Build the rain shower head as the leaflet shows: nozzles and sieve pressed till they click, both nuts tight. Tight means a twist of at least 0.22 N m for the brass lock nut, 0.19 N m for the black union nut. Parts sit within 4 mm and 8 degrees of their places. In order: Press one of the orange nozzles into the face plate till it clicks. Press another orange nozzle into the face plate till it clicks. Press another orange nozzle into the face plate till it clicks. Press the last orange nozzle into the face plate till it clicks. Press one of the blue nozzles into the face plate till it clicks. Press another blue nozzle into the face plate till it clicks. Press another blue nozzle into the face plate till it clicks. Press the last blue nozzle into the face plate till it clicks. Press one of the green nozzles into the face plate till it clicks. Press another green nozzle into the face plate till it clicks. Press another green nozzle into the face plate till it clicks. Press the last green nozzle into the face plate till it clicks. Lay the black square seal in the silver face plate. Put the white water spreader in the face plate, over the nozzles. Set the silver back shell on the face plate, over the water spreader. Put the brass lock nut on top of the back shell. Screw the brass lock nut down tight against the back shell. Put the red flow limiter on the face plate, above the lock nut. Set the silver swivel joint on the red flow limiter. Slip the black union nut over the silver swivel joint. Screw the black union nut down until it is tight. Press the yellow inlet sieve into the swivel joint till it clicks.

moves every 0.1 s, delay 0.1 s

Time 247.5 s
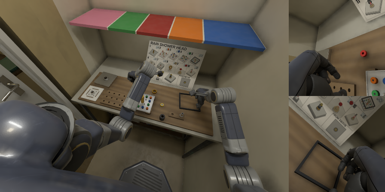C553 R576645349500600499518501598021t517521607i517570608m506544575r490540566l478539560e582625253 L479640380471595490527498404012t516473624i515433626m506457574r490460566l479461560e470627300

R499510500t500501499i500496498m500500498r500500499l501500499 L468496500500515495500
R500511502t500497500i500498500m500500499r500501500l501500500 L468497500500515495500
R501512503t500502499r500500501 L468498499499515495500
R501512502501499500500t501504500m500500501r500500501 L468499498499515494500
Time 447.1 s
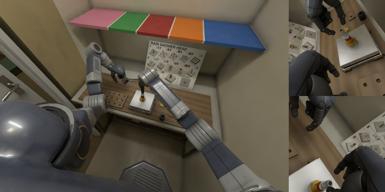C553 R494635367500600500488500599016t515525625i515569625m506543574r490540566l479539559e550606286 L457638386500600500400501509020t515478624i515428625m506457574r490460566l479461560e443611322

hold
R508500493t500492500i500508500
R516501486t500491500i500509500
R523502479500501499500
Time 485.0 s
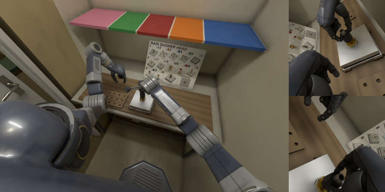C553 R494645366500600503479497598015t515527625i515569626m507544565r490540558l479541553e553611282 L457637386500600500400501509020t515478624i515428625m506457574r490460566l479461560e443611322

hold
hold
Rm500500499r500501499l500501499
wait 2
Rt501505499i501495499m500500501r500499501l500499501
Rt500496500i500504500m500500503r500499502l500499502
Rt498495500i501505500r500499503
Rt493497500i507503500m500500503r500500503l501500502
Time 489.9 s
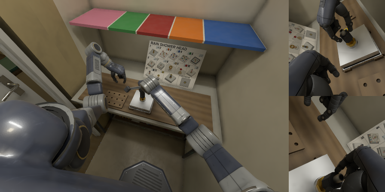C553 R494645366500600503479497598021t516523625i515573626m507545570r490541562l478540556e553611282 L457637386500600500400501509020t515478624i515428625m506457574r490460566l479461560e443611322

Rt482508500i517492500
Rt488509500i511491500
Rt498510499i502491499
Rt506511500i496490499
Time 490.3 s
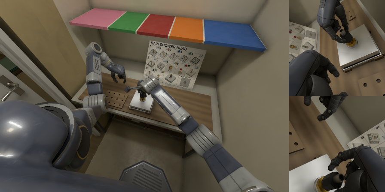C553 R494645366500600503479497598012t496528625i533566626m507545570r490541562l478540556e553611282 L457637386500600499400501509020t515478624i515428625m506457574r490460566l479461560e443611322

Rt509511500i494490498
Rt509507500i495493498
Rt510506500i495494498
Ri494495498
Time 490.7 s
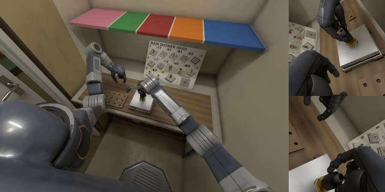C553 R494645366500600503479497598005t498533625i531562626m507545570r490541562l478540556e553611282 L457637386500600500400501509020t515478624i515428625m506457574r490460566l479461560e443611322

Rt512506499i493495498
R500499498t513506498i492495497
Rt514507498i491494498
Rt514508498i492493498
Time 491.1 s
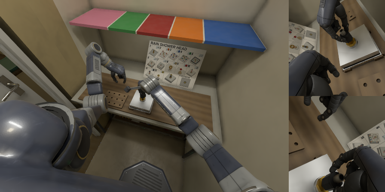C553 R494645366500600503479497598011t503529625i525566626m507545570r490541562l478540556e553611282 L457637386500600500400501509020t515478624i515428625m506457574r490460566l479461560e443611322

Rt512510498i493491498
Rt510511497
Rt505499499i498501499
Rt503496500i499504500
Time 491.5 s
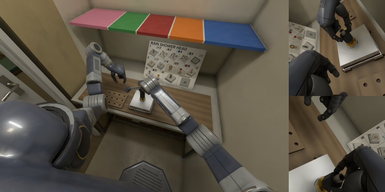C553 R494645366500600503479497598016t514526625i515570626m507545570r490541562l478540556e553611282 L457637386500600500400501509020t515478624i515428625m506457574r490460566l479461560e443611322

Rt500496500
Rt494497500i505502500
Rt486501500i513498500
Rt481507500i517493500
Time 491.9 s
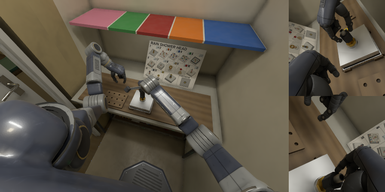C553 R494645366500600503479497598021t515523625i515573626m507545570r490541562l478540556e553611282 L457637386500600500400501509020t515478624i515428625m506457574r490460566l479461560e443611322

Rt484509499i514492499
Rt494510499i506491499
Rt504511500i498491499
Rt509511500i494489498
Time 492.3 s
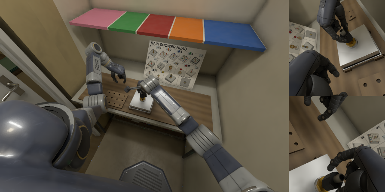C553 R494645366500600503479497598009t495530624i533565625m507545570r490541562l478540556e553611282 L457637386500600499400501509020t515478624i515428625m506457574r490460566l479461560e443611322

Rt510508501i495493499
Rt509507500i495494498
Rt510506500i494494498
Rt511506499i493495498
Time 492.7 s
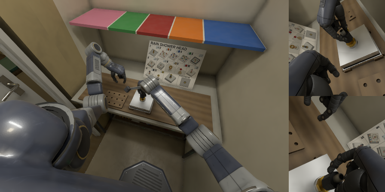C553 R494645366500600503479497598006t498533625i531562626m507545570r490541562l478540556e553611282 L457637386500600500400501509020t515478624i515428625m506457574r490460566l479461560e443611322

Rt512506498i492495497
Rt514506498i492494497
Rt514508498i492493498
Rt513509498i493492498
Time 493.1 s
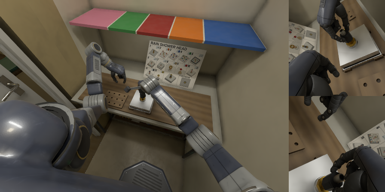C553 R494645366500600503479497598013t504528625i523567626m507545570r490541562l478540556e553611282 L457637386500600500400501509020t515478624i515428625m506457574r490460566l479461560e443611322

Rt511511497
Rt506500500i497500500
Rt503497500i498503500
Rt502496500i499504500
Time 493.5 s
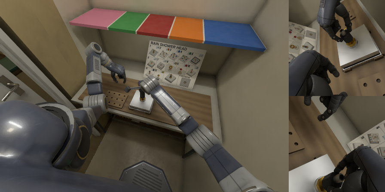C553 R494645366500600503479497598016t514527625i516570626m507545570r490541562l478540556e553611282 L457637386500600500400501509020t515478624i515428625m506457574r490460566l479461560e443611322

Rt497497500i502503500
Rt489500500i509500500
Rt483505500i516495500
Rt482509499i516491499
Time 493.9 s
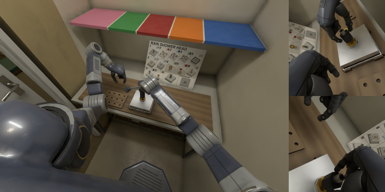C553 R494645366500600503479497598022t514523625i516574626m507545570r490541562l478540556e553611282 L457637386500600500400501509020t515478624i515428625m506457574r490460566l479461560e443611322

Rt490509499i510491499
Rt500510499i501491499
Rt507511500i495490499
Rt509511500i494490498
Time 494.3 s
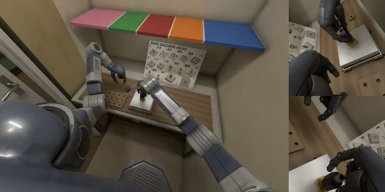C553 R494645366500600503479497598007t496532624i533563625m507545570r490541562l478540556e553611282 L457637386500600499400501509020t515478624i515428625m506457574r490460566l479461560e443611322

Rt509507500i495493498
Rt510506500i495494498
Rt511505500i493495498
Rt512505499i492495498
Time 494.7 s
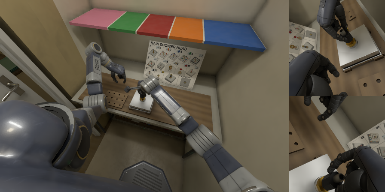C553 R494645366500600503479497598006t498533625i530562626m507545570r490541562l478540556e553611282 L457637386500600500400501509020t515478624i515428625m506457574r490460566l479461560e443611322

Rt513506498i491495497
Rt514507498i492494498
Rt514509498i493492498
Rt512510498i494491498
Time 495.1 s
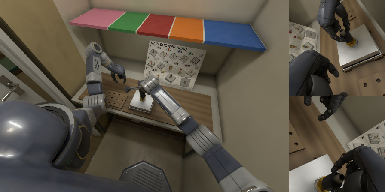C553 R494645366500600503479497598014t506527625i521568626m507545570r490541562l478540556e553611282 L457637386500600500400501509020t515478624i515428625m506457574r490460566l479461560e443611322

hold
Rt504499499i497501499
Rt502496499i499504499
Rt500496500i501504500
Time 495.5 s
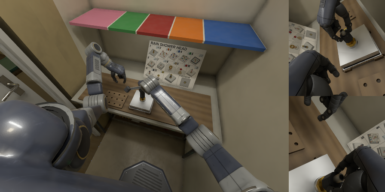C553 R494645366500600503479497598016t515526625i514570626m507545570r490541562l478540556e553611282 L457637386500600500400501509020t515478624i515428625m506457574r490460566l479461560e443611322

Rt493498500i507502500
Rt485502500i514497500
R501500499t481508500i517492500
Rt486510499i512491500
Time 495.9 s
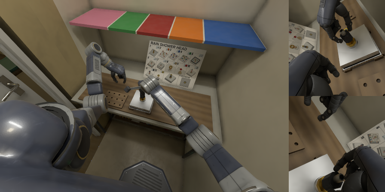C553 R494645366500600503479497598021t509523625i522573626m507545570r490541562l478540556e553611282 L457637386500600500400501509020t515478624i515428625m506457574r490460566l479461560e443611322

Rt496510499i504491499
Rt505511500i497490499
Rt508511500i494490498
Rt510507501i495493499
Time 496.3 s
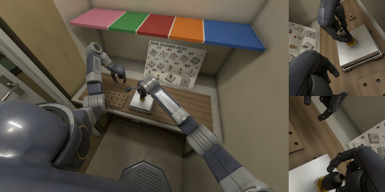C553 R494645366500600503479497598007t496532624i533563625m507545570r490541562l478540556e553611282 L457637386500600499400501509020t515478624i515428625m506457574r490460566l479461560e443611322

Ri495494498
Rt510506500i494494498
Rt512505499i493495497
Rt513506498i492495497
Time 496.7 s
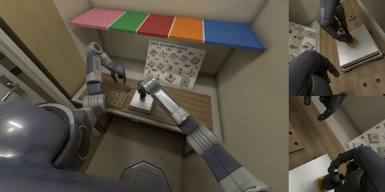C553 R494645366500600503479497598007t499532625i529563626m507545570r490541562l478540556e553611282 L457637386500600500400501509020t515478624i515428625m506457574r490460566l479461560e443611322

Rt514507498i492494498
Rt514508498i492493498
Rt513509498i493492498
hold
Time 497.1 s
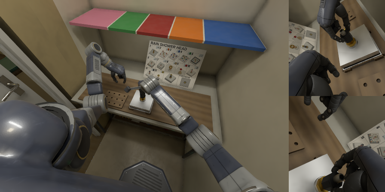C553 R494645366500600503479497598014t508527625i520568626m507545570r490541562l478540556e553611282 L457637386500600500400501509020t515478624i515428625m506457574r490460566l479461560e443611322

Rt505500500i497501500
Rt503497499i498504500
Rt502496500i499504500
Rt496497499i503503499
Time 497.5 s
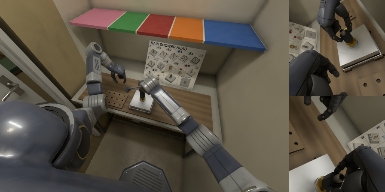C553 R494645366500600503479497598018t515525625i515571626m507545570r490541562l478540556e553611282 L457637386500600500400501509020t515478624i515428625m506457574r490460566l479461560e443611322

Rt487500500i511499500
Rt482506500i517494500
Rt483509499i516491500
Rt492510499i508491499
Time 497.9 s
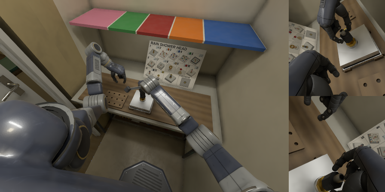C553 R494645366500600503479497598020t504524625i525572626m507545570r490541562l478540556e553611282 L457637386500600499400501509020t515478624i515428625m506457574r490460566l479461560e443611322

Rt501510500i499491499
Rt508511500i494490498
Rt510508501i494492499
hold
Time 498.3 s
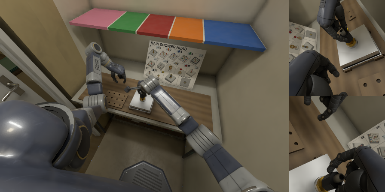C553 R494645366500600503479497598005t497533625i531562625m507545570r490541562l478540556e553611282 L457637386500600500400501509020t515478624i515428625m506457574r490460566l479461560e443611322

Rt510506500i495494498
Rt511506499i494495497
Rt512506498i492495497
Rt513506498i491495498
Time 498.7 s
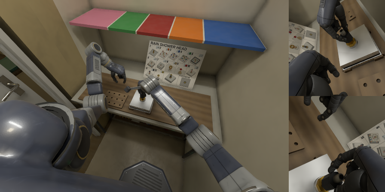C553 R494645366500600503479497598008t500531625i529564626m507545570r490541562l478540556e553611282 L457637386500600500400501509020t515478624i515428625m506457574r490460566l479461560e443611322

Rt514507498i491494498
Rt514509498i493492498
Rt512510498i495491498
Rt506501500i496500500
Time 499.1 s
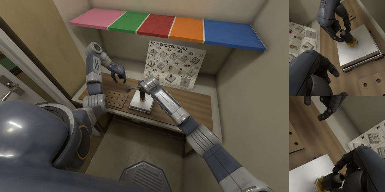C553 R494645366500600503479497598015t510526625i518569626m507545570r490541562l478540556e553611282 L457637386500600500400501509020t515478624i515428625m506457574r490460566l479461560e443611322

Rt504498500i498502500
Rt502496499i499504499
Rt499497499i501503499
Rt491499500i508501500
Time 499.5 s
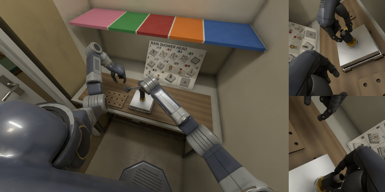C553 R494645366500600503479497598019t516524625i514572626m507545570r490541562l478540556e553611282 L457637386500600500400501509020t515478624i515428625m506457574r490460566l479461560e443611322

Rt483504500i515496500
Rt481508500i517492500
Rt488510499i511491500
Rt498510500i503491500
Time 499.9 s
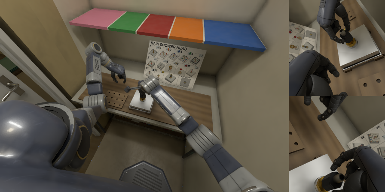C553 R494645366500600503479497598019t504524625i526571626m507545570r490541562l478540556e553611282 L457637386500600499400501509020t515478624i515428625m506457574r490460566l479461560e443611322

Rt506511500i496490499
Rt509511500i494490498
Rt510507500i495493498
Ri495494498
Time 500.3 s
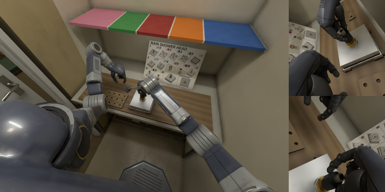C553 R494645366500600503479497598005t498533625i531562626m507545570r490541562l478540556e553611282 L457637386500600500400501509020t515478624i515428625m506457574r490460566l479461560e443611322

Rt510505499i493494497
Rt511505499i492495497
Rt513506498i492495497
Rt514507498i492494498
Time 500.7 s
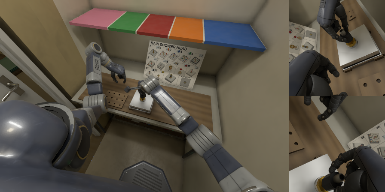C553 R494646366500600503479497598009t501530625i527565626m507545570r490541562l478540556e553611282 L457637386500600499400501509020t515478624i515428625m506457574r490460566l479461560e443611322

Rt514509498i492493498
Rt512510498i493492498
Rt510511498
Rt505499500i498501500
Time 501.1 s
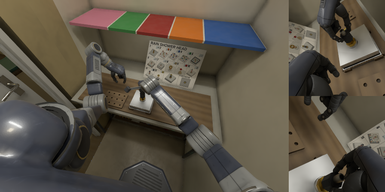C553 R494646366500600503479497598015t510526625i518569626m507545570r490541562l478540556e553611282 L457637386500600500400501509020t515478624i515428625m506457574r490460566l479461560e443611322

Rt503496499i499504500
Rt500496500i499504500
R500500498t494498500i505502500
Rt486502500i513498500
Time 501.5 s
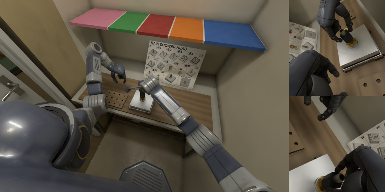C553 R494645366500600503479497598020t516523625i514573626m507545570r490541562l478540556e553611282 L457637386500600500400501509020t515478624i515428625m506457574r490460566l479461560e443611322

Rt482507500i518493500
Rt485509499i515492500
Rt494510499i506491499
Rt503511499i497490498
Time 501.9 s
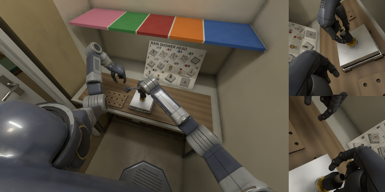C553 R494646366500600503479497598014t497527625i532568626m507545570r490541562l478540556e553611282 L457637386500600499400501509020t515478624i515428625m506457574r490460566l479461560e443611322

Rt508511500i493489498
Rt509507501i494493499
Rt509506500
Rt510506500i494494498
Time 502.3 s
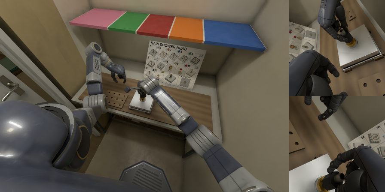C553 R494646366500600503479497598005t498533625i531562626m507545570r490541562l478540556e553611282 L457637386500600500400501509020t515478624i515428625m506457574r490460566l479461560e443611322

Rt511506499i493495497
Rt512506498i492495497
R501499499t513507498i492494497
Rt513508498i492493498
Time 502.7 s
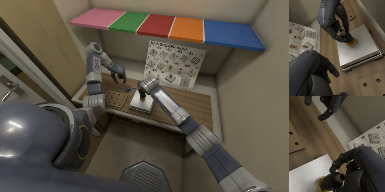C553 R494646366500600503479497598011t502529625i525566626m507545570r490541562l478540556e553611282 L457637386501600499400501509020t515478624i515428625m506457574r490460566l479461560e443611322

Rt512510498i493492498
Rt510511497
Rt505501499i497500500
Rt502497499i498503500
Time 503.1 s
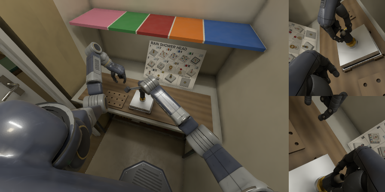C553 R494646366500600503479497598016t514526625i516570626m507545570r490541562l478540556e553611282 L457637386500600500400501509020t515478624i515428625m506457574r490460566l479461560e443611322

Rt501496500i499504500
Rt497497500i502503500
Rt489500500i510500500
Rt482505500i516495500
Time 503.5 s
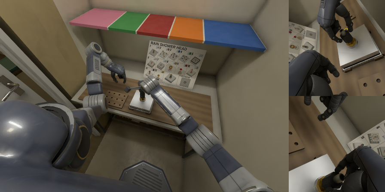C553 R494646366500600503479497598021t516523625i515573626m507545570r490541562l478540556e553611282 L457637386500600500400501509020t515478624i515428625m506457574r490460566l479461560e443611322

Rt482509499i516492499
Rt490509499i509491499
Rt500510500i501491499
Rt507511500i495490498
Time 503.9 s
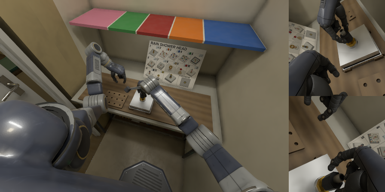C553 R494646366500600503479497598011t496530624i533566625m507545570r490541562l478540556e553611282 L457637386500600499400501509020t515478624i515428625m506457574r490460566l479461560e443611322

Rt509512500i494490498
Rt509508500i495494499
Rt510507500i495495499
Rt511506499i494495498
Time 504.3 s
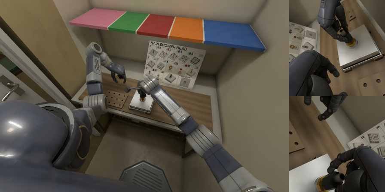C553 R494646366500600503479497598006t498532625i530561625m507545570r490541562l478540556e552611282 L457637386500600500400501509020t515478624i515428625m506457574r490460566l479461560e443611322

Rt512506499i493496498
R501500499t513507498i492496498
Rt513509498i492495498
Rt512510497i492493497
